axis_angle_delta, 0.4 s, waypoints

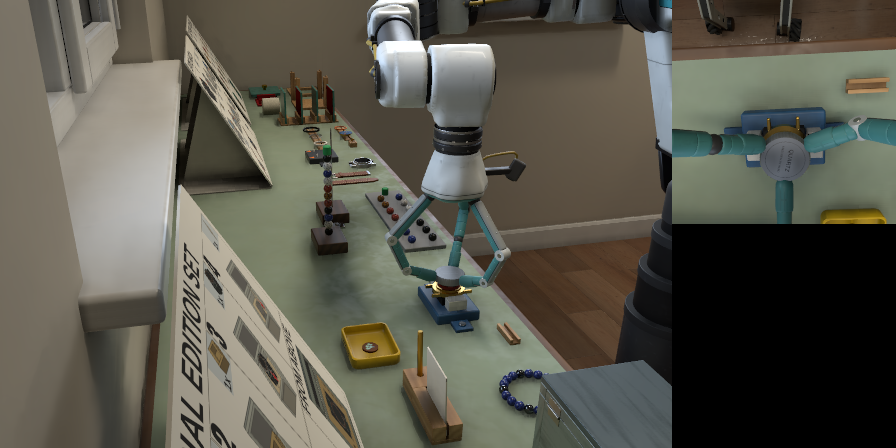R 440 152 775, 0 0 -100, 42 91 0, 36, tips 0 -23 167, 22 13 167, -21 13 166. Camera 637 915 1213, -5 -92 -40, -100 7 -2

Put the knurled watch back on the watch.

position: 0.0 0.0 -1.1; rotation: -0.05 -0.01 -1.00 0.5; gripper: 2.2; thumb: 0.0 0.6 -0.3; index: -0.9 -0.5 -0.4; middle: 0.8 -0.5 -0.4
